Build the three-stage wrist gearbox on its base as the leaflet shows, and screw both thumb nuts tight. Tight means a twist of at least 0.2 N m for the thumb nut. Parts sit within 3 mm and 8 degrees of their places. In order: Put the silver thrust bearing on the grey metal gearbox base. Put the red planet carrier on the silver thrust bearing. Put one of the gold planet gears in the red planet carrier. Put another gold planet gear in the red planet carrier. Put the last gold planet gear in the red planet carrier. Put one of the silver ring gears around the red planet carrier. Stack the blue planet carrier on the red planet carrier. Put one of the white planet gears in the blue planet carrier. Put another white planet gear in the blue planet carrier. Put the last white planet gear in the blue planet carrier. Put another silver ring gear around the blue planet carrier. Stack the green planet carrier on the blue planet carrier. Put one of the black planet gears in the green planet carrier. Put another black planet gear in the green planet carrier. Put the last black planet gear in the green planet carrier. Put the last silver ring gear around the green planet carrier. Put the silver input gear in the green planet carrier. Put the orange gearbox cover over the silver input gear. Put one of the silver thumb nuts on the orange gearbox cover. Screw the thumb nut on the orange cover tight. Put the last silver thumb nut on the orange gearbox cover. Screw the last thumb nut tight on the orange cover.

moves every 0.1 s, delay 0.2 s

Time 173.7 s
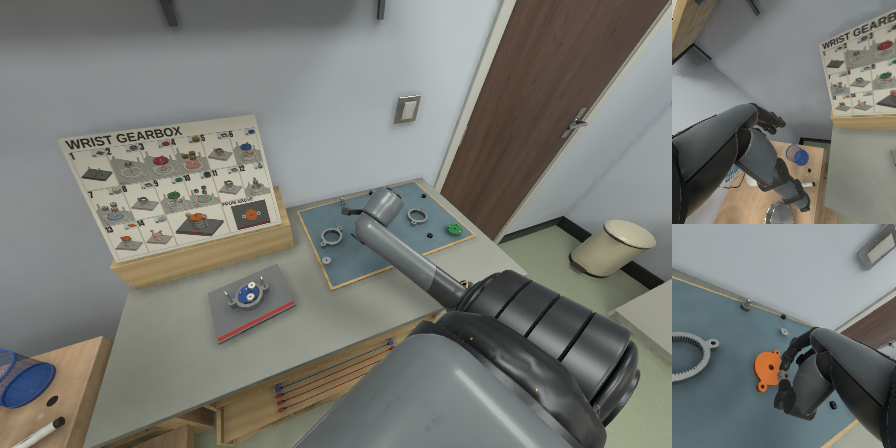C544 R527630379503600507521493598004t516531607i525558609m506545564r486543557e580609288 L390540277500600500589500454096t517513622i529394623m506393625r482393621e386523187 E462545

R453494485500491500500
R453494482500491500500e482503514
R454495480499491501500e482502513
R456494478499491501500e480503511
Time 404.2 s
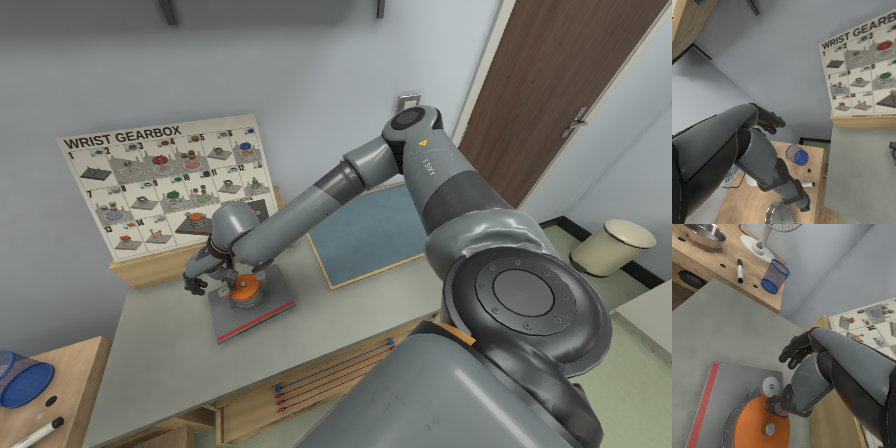C545 R427624322500600501400500494055t517510624i527581624m506581625r487540566e532543343 L390539277500600500589500454096t517513622i529394623m506393625r482393621e385523187 E462545

R500499493t503506500
R499499493
R498499493t503507500
R497500492
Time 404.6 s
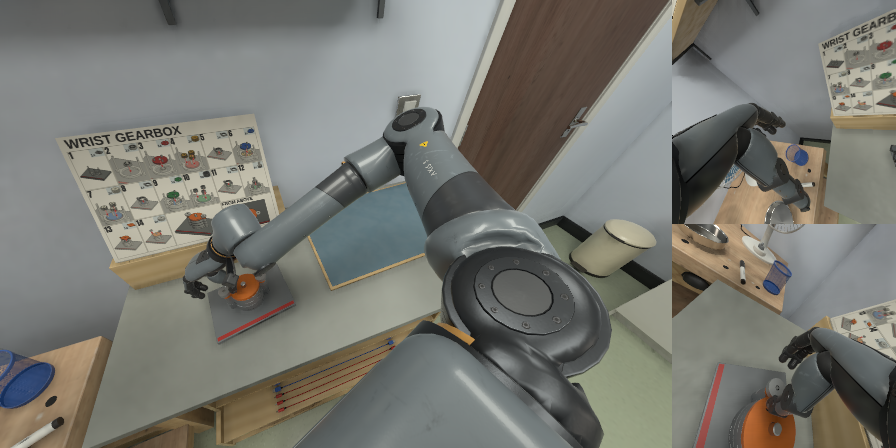C545 R428624320500600501400500494054t516510624i527581624m506581625r487540566e533543343 L390539277500600500589500454096t517513622i529394623m506393625r482393621e385523187 E462545

R496500493t502508500
R495499495t501509500
R495499495
R494500496t500508499
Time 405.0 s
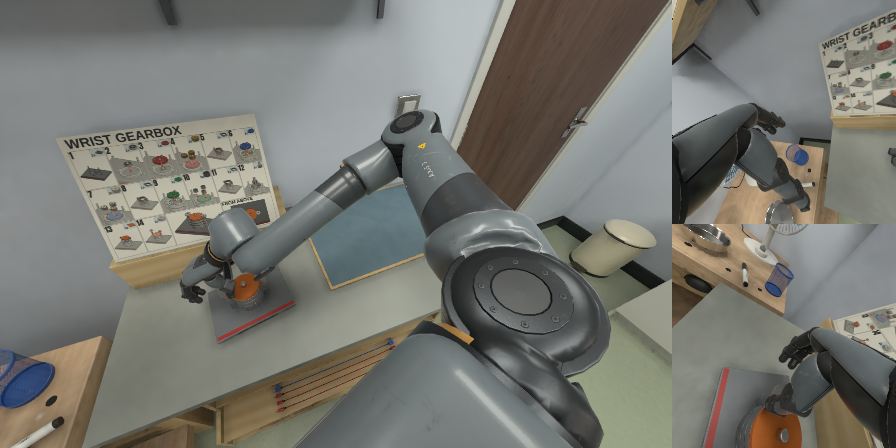C544 R427624317500600501400500494054t518510624i527581624m506581625r487540566e532544344 L390539277500600500589500454096t517513622i529394623m506393625r482393621e385523187 E462545

R493500498
R493500499t499506499
R493499501t498504500
R494500502t497501500
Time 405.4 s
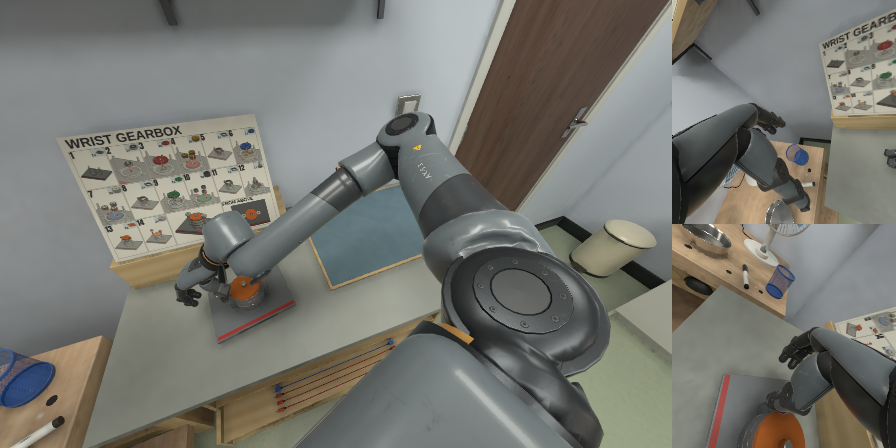C544 R425624315500600501400500494049t519515623i527581624m506581625r487540566e530545344 L390539277500600500589500454096t517513622i529394623m506393625r482393621e385523187 E462545

R495500503
R495500503t497497500
R496500505t496496500
R496500506t496496500
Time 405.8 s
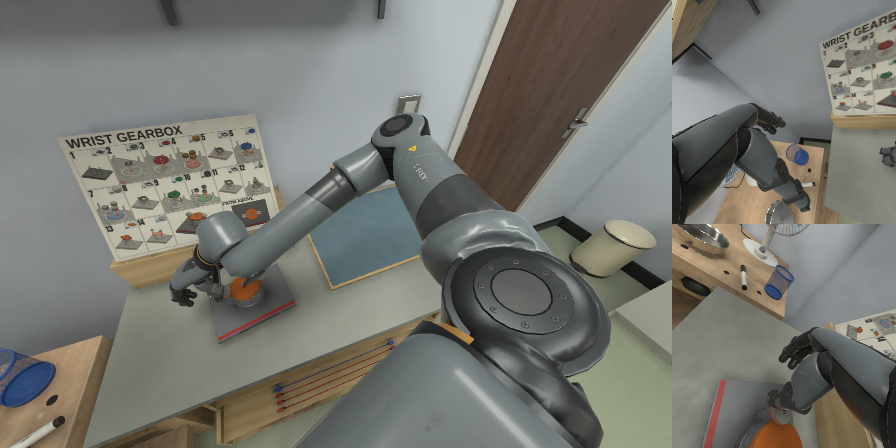C544 R423624315500600501400500494046t519518623i527581624m506581625r487540566e528545343 L390539278500600500589500454096t517513622i529394623m506393625r482393621e386523187 E462545

R497500507t495495500
R498500508t495494500
R499501509t495494500
R500501509t494493500
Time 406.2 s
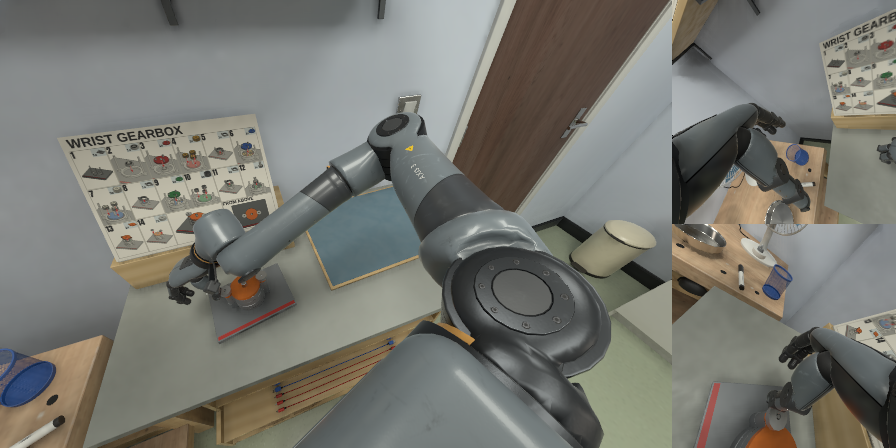C544 R421624317500600501400500494047t519517623i527581624m506581625r487540566e527545343 L390539278500600500589500454096t517513622i529394623m506393625r482393621e386523187 E462545

R502501509t494492500
R503502509t494491500
R504502508t496489500
R505502507t497489500
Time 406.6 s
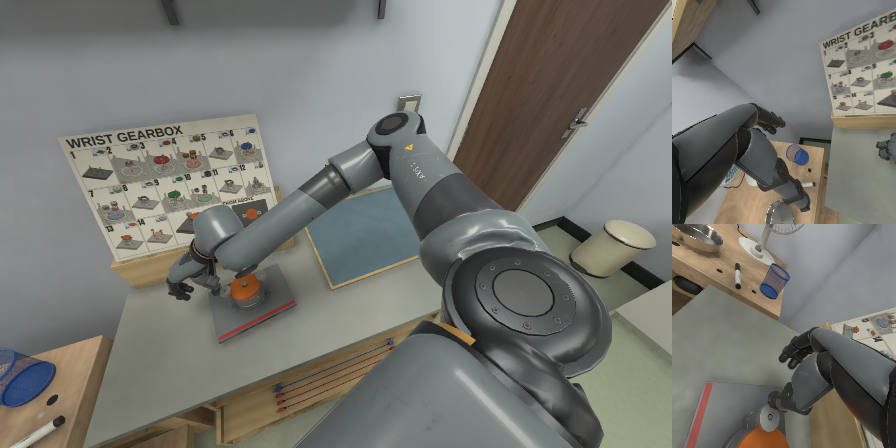C544 R420623319499600501400500494047t517517623i527581624m506581625r487540566e526545343 L390539278500600500589500454096t517513622i529394623m506393625r482393621e386523187 E462545

R506502507t499488500
R506502506t500488500
R506501504t502489500
R507501502
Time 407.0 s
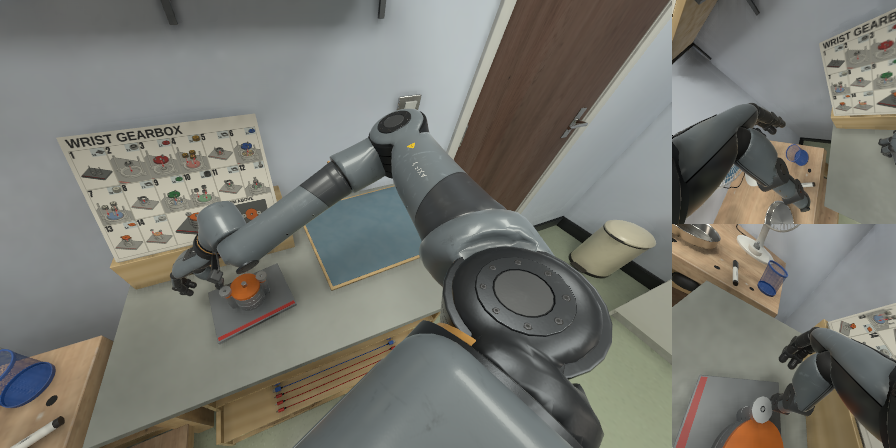C544 R421623322500600501400500494050t513514623i527581624m506581625r487540566e527544343 L390539277500600500589500454096t517513622i529394623m506393625r482393621e386523187 E462545

R507500501t504496500
R506500501t504500500e504495500
R505500500t503504500e503496500
R505500499t502506500
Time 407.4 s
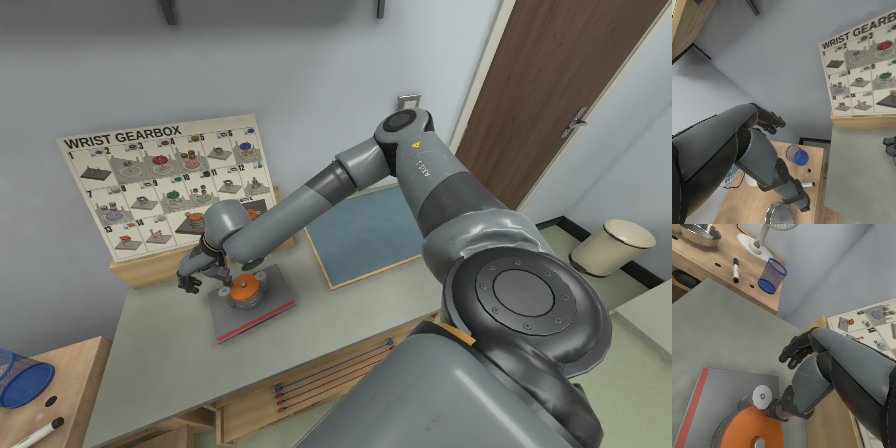C544 R423624324500600501400500494060t514504623i527581624m506581625r487540566e529544343 L390539277500600500589500454096t517513622i529394623m506393625r482393621e386523187 E462545

R505500498t501507500
R505500497t501506500
R505499495t502505500
R504499494
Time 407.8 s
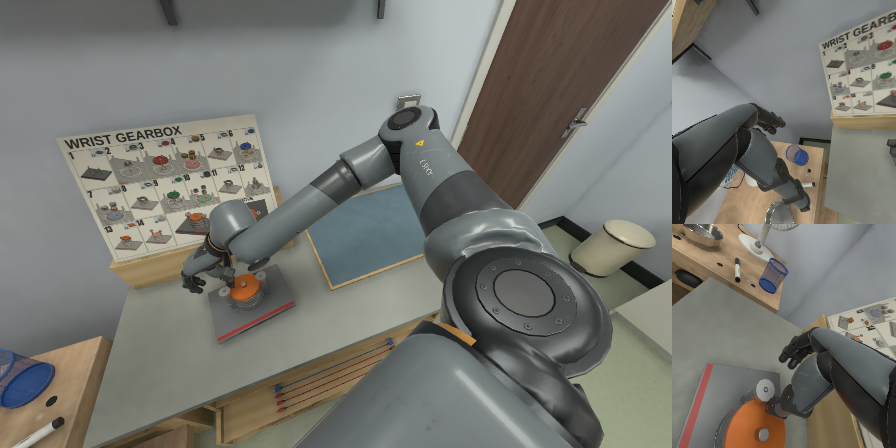C545 R425624324500600501400500494055t516510623i527581624m506581625r487540566e531543343 L390539277500600500589500454096t517513622i529394623m506393625r482393621e386523187 E462545

R503500493
R502500493
R502499492t504503500
R501499492
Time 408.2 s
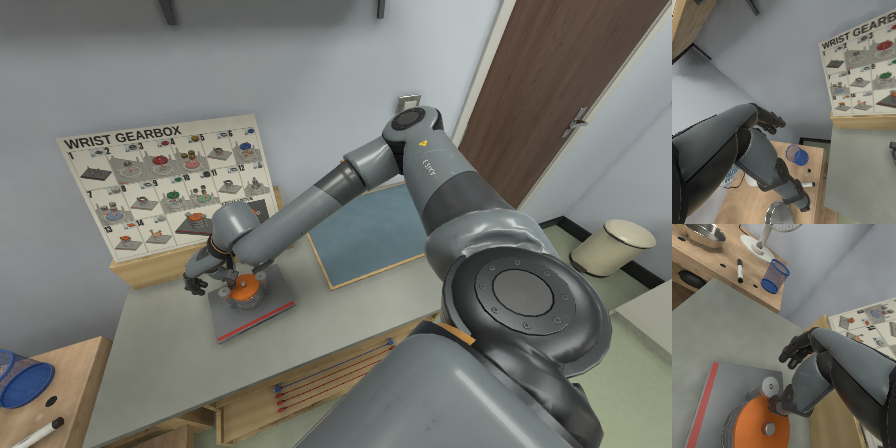C545 R427624322500600501400500494052t515512623i527581624m506581625r487540566e533543343 L390539277500600500589500454096t517513622i529394623m506393625r482393621e386523186 E462545

R499499492t505504500
R498500492
R497500492t504506500
R496499493
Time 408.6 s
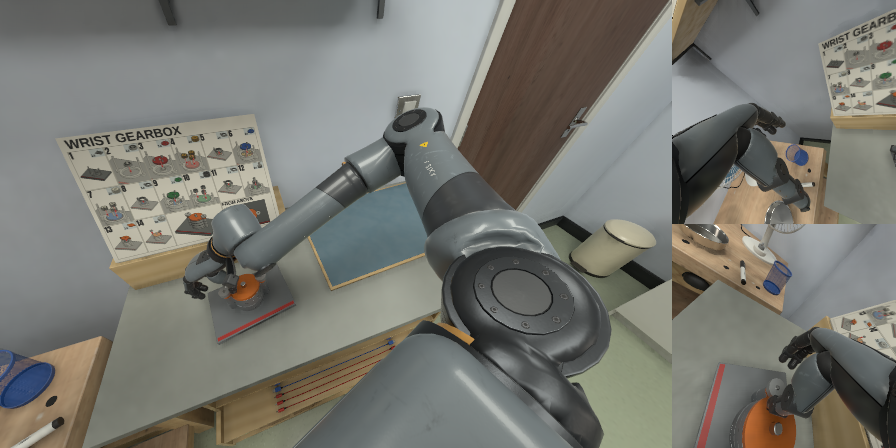C545 R428624320500600501400500494054t516510623i527581624m506581625r487540566e533544343 L390539277500600500589500454096t517513622i529394623m506393625r482393621e385523187 E462545

R496499494t502507500
R495500495t501507500
R495500496t500507500
R494499497t499507500
